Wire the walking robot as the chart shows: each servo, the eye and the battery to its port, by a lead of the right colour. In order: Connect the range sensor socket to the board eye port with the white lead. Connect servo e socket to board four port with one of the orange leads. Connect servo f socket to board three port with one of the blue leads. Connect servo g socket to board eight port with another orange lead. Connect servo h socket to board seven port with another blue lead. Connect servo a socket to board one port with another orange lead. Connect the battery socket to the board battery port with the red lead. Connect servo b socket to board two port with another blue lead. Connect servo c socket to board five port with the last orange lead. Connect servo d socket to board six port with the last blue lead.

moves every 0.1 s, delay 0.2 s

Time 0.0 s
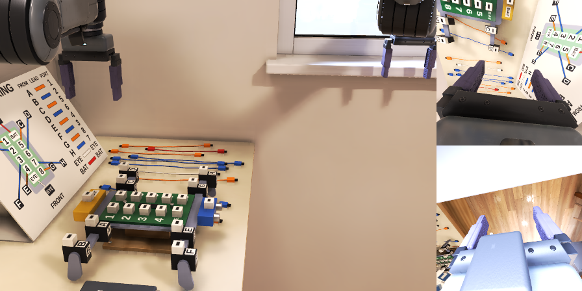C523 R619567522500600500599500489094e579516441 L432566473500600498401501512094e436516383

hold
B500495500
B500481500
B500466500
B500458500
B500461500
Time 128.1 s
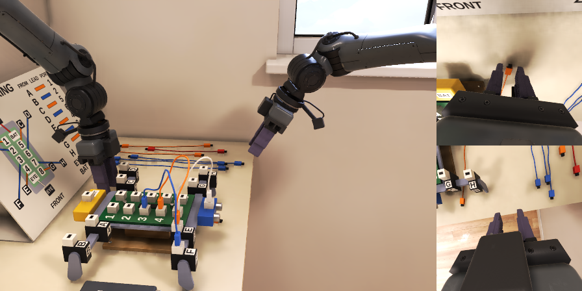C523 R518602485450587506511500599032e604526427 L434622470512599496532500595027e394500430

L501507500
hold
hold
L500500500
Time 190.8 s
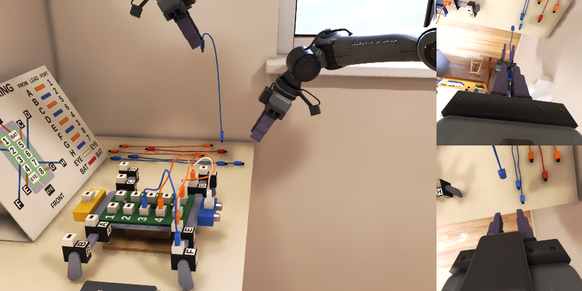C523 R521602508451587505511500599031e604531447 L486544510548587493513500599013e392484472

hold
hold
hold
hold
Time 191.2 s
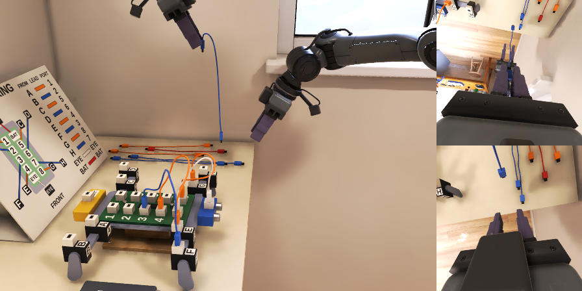C523 R521602508451587505511500599031e604531447 L486544510548587493513500599013e392484472

hold
hold
hold
hold
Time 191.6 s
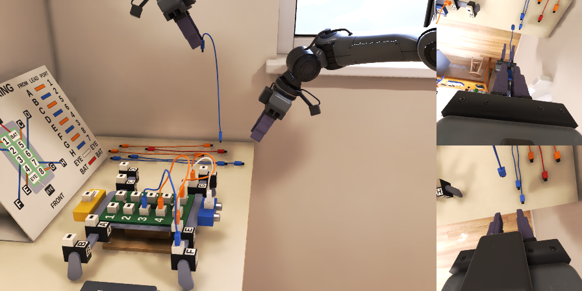C523 R521602508451587505511500599031e604531447 L486544510548587493513500599013e392484472

hold
hold
hold
hold
hold
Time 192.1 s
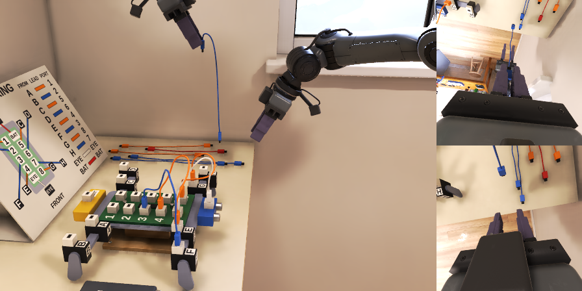C523 R521602508451587505511500599031e604531447 L486544510548587493513500599013e392484472

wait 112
R497501501
R492501502
R485501502500499501500
R481502502499498501500
R480502503499498500500
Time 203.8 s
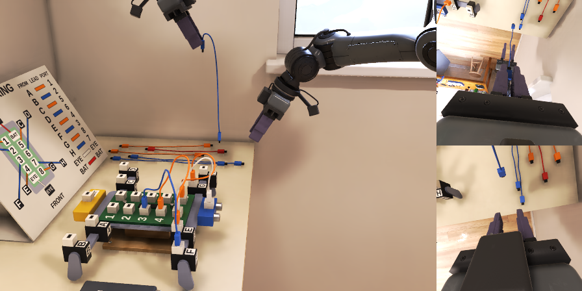C523 R520603508451587505511500599031e603531447 L487544510548587493513500599013e392484472

R480501503500498500500
R480501502
R481502502500499500503
R480501503
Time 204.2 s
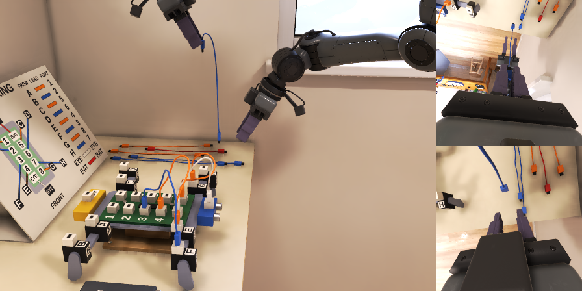C523 R511603509450587503508501600031e596531451 L486544510548587493513500599013e392484472

R480501502
R485501501500500500495
R491500501
R496500501
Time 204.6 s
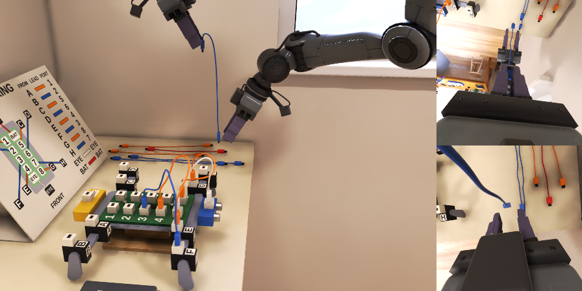C523 R502604510450587503507501600034e589530454 L486544510548587493513500599013e392484472

R498500500500500500505
hold
hold
hold
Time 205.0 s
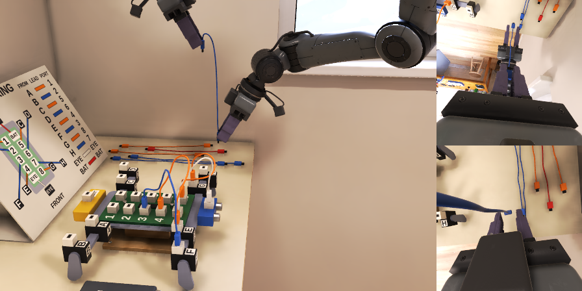C523 R500604510450587503507501600029e587530455 L486544510548587493513500599013e392484472

hold
hold
hold
R500500500500500500471
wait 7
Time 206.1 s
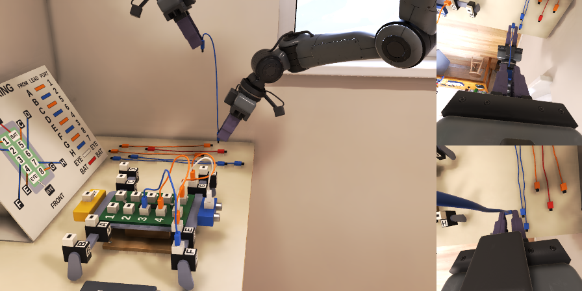C523 R500604510450587503507501600013e587530455 L486544510548587493513500599013e392484472

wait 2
R500498501 L499503499
R501496503 L498508498
R502492507500500499500 L496515496
R503489511 L495522495
R504486512500501499500 L493525494500500499500
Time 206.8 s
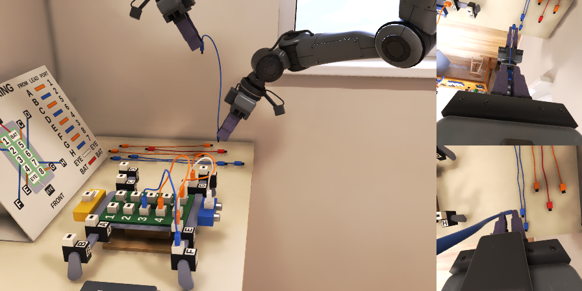C523 R500603511450587503507501600013e587530455 L486546509548587493513501599013e392485472

R505486511 L493526495
R504486511 L493526494
R504485512500501499500 L493526494500500499500
R505485512 L493527493
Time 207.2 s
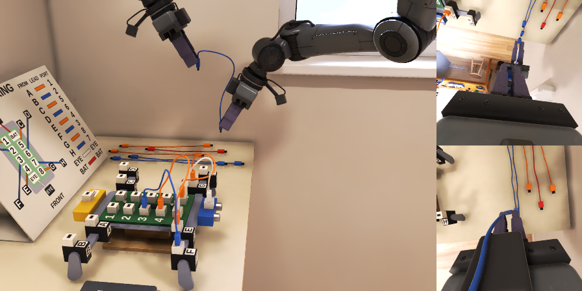C523 R501598515451587503508501600013e587528459 L483556507549587493513501599013e390487468

R505486512 L493528493500499499500
R505486512500500499500 L494527494
R504486512500501499500 L494527494
R504487511 L494525494
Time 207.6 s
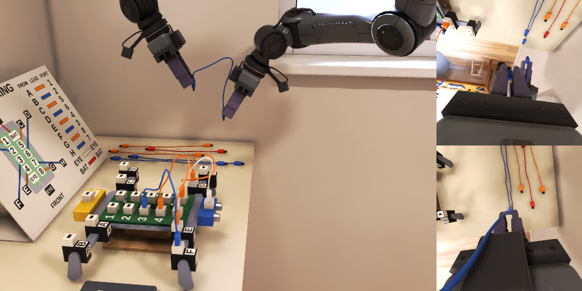C523 R504591521452588504509501600013e587525462 L480568504550586493513501599013e390489464

R504489510 L493524493500500499500
R502491508 L495518495
R500494505500500499500 L498510497
L499505499
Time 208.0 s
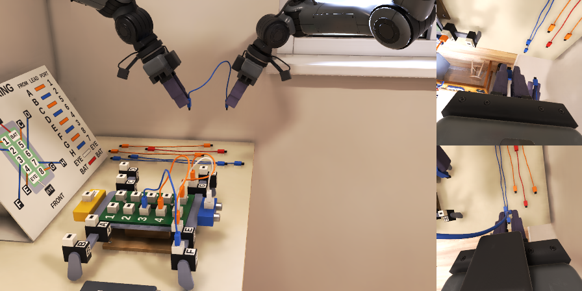C523 R506586526453588504510501600013e587523466 L478580501551586493513501599013e390492461

hold
R501500500
hold
hold
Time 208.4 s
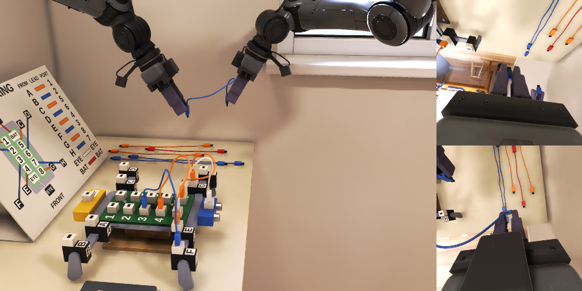C523 R506584527454589504510501600013e587522468 L477583500551586493512500599013e390493460

hold
B496500500
B487501500
B474502500
B461503500
